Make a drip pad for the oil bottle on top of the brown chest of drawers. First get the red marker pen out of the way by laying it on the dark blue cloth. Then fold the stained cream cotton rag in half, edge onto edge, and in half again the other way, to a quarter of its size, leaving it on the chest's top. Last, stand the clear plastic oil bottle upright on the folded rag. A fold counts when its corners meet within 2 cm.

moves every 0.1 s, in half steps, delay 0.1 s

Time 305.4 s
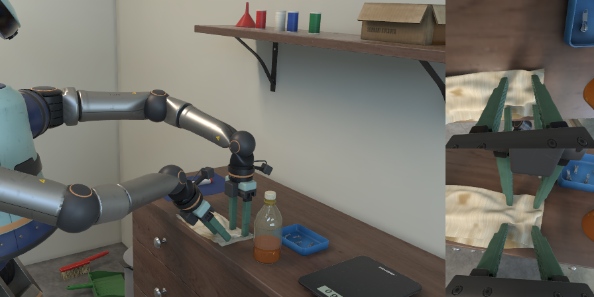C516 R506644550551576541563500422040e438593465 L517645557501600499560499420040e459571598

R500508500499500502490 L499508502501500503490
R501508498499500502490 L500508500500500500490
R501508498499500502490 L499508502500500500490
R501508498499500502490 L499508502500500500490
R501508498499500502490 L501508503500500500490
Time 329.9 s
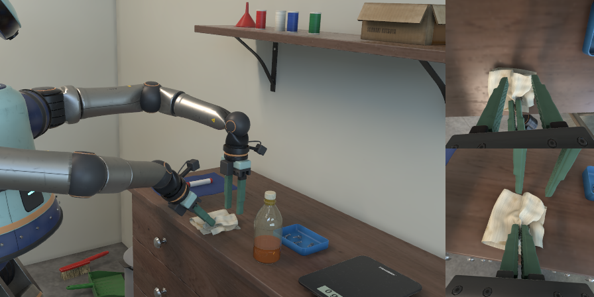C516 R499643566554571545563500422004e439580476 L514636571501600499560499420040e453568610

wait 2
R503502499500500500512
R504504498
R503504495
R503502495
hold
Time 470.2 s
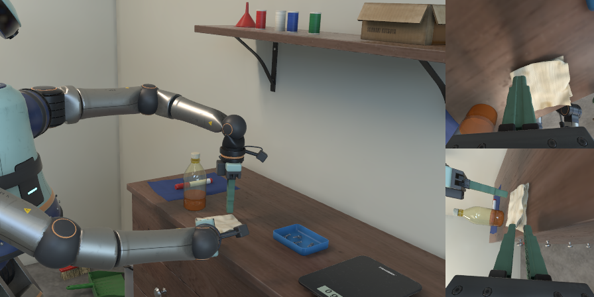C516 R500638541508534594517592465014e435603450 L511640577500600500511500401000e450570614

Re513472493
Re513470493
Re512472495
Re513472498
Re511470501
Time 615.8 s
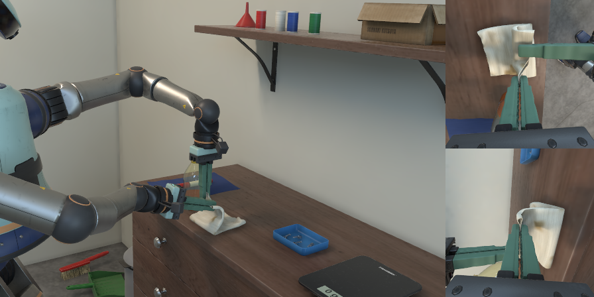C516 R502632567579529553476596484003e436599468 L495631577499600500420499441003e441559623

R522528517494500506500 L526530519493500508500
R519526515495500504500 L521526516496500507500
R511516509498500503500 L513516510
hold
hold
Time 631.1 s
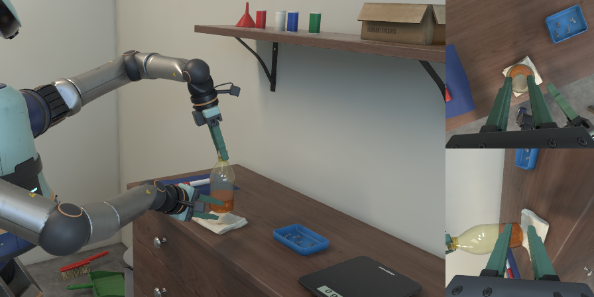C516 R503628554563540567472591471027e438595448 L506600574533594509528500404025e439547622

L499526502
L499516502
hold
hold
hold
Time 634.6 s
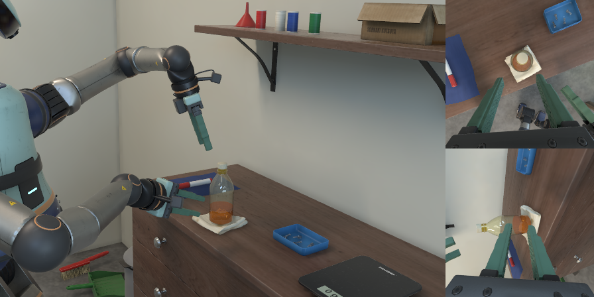C516 R491619539563540567473592471027e434594432 L492590572534594509528500404056e433545625

R478482467 L457472499
R488492481 L475486500
hold
L500500500
hold
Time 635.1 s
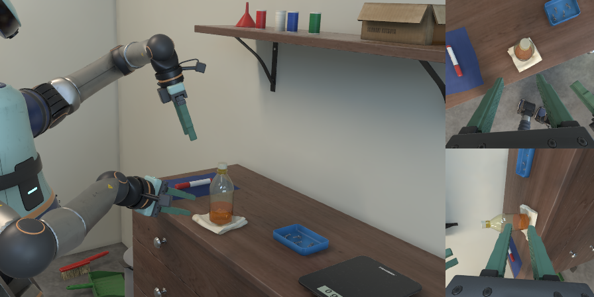C516 R487616532563540567472592471027e431591423 L484585572533594510528500404056e430544628

hold
hold
hold
hold
hold
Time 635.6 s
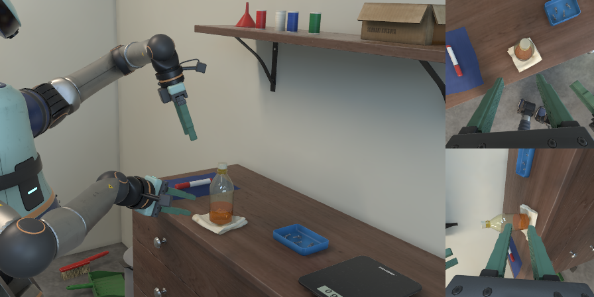C516 R487616532563540567472592471027e431591423 L484585572533594510528500404056e430544628

hold
hold
hold
hold
hold
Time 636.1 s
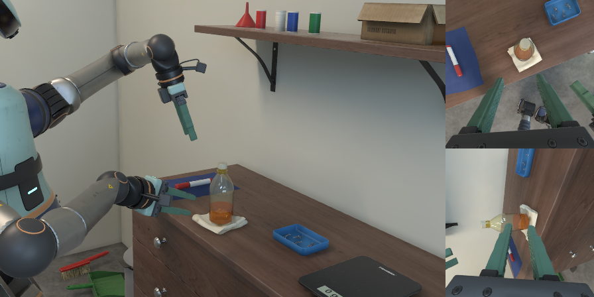C516 R487616532563540567472592471027e431591423 L484585572533594510528500404056e430544628

done
